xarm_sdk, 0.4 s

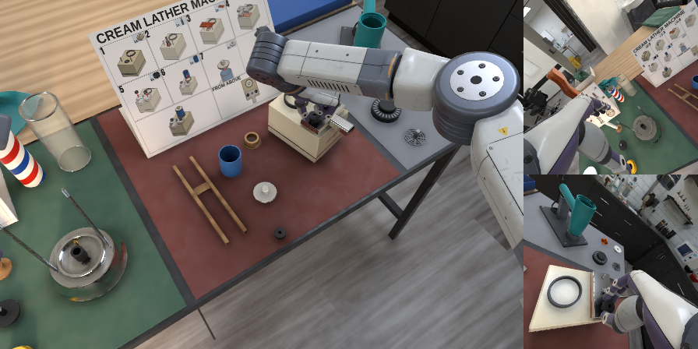R 652 -327 137, -1 -2 -100, -26 -96 2, 19, tips 14 29 124, 24 61 125, 6 64 125, -10 43 56, -22 41 51. L 565 233 408, 0 0 -100, -100 0 0, 96, tips 15 12 123, 21 -106 124, 4 -106 125, -13 -107 122, -28 -104 102. Camera 227 82 794, 46 -29 -84, -54 -84 0
right.set_servo_cartesian([651.8, -327.3, 136.9, 178.6, 0.3, -15.2])
right.set_gripper_position(166)
right.move_thumb(14.3, 28.8, 124.4)
right.move_index(24.3, 60.8, 125.5)
right.move_middle(6.5, 64.3, 125.2)
right.move_ring(-10.0, 43.4, 55.7)
right.move_little(-21.6, 41.4, 50.9)
left.set_servo_cartesian([564.7, 233.2, 408.0, 179.9, 0.0, -89.9])
left.set_gripper_position(850)
left.move_thumb(15.0, 12.0, 123.1)
left.move_index(21.1, -105.6, 124.2)
left.move_middle(4.0, -106.2, 125.3)
left.move_ring(-12.6, -106.9, 121.5)
left.move_little(-28.2, -104.4, 102.2)

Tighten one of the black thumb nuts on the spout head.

right.set_servo_cartesian([650.2, -326.5, 141.4, 179.8, -0.1, -5.6])
right.set_gripper_position(213)
right.move_thumb(14.6, 27.1, 124.2)
right.move_index(24.2, 64.6, 125.4)
right.move_middle(6.5, 66.6, 125.0)
right.move_ring(-10.4, 43.0, 55.6)
right.move_little(-20.9, 40.6, 51.8)
left.set_servo_cartesian([564.0, 233.3, 408.4, 180.0, -0.1, -89.9])
